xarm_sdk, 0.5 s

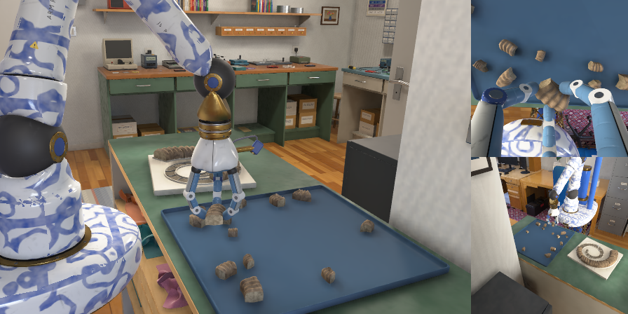R 380 10 81, 1 0 -100, -46 -89 0, 35, tips 0 -26 146, 22 12 146, -22 12 146. Base. Camera 107 -688 441, 39 86 -32, 91 -40 2
arm.set_servo_cartesian([380.0, 9.5, 81.4, -179.8, -0.5, -27.1])
arm.set_gripper_position(207)
arm.move_thumb(0.0, -25.6, 145.8)
arm.move_index(21.8, 12.3, 146.4)
arm.move_middle(-22.1, 12.0, 146.1)
base.move(0.0, 0.0, 0.0)

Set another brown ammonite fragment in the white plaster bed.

arm.set_servo_cartesian([394.9, 77.3, 83.8, -179.9, 0.2, -4.8])
arm.set_gripper_position(116)
arm.move_thumb(0.0, -20.3, 143.9)
arm.move_index(11.6, 7.4, 142.6)
arm.move_middle(-12.8, 8.1, 142.4)
base.move(-0.1, 0.0, 0.0)
